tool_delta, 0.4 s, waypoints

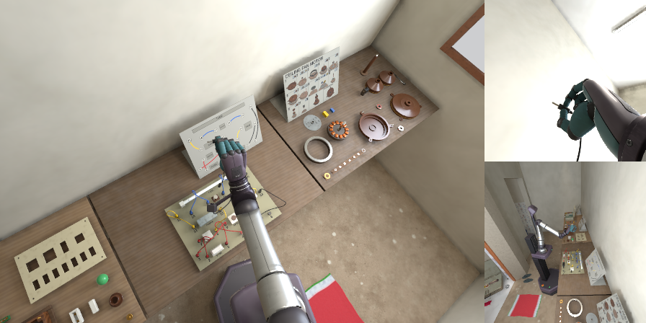R -12 701 379, -42 5 91, 1 -100 6, 1, tips 19 34 107, 19 55 108, 7 45 63, -10 43 56, -22 42 51. Base. Camera 1323, 8 91 40, 100 -9 0

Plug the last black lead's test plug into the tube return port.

R500500501500500500499t500506497i501494497m500500500r500500501l501500501 B530379501
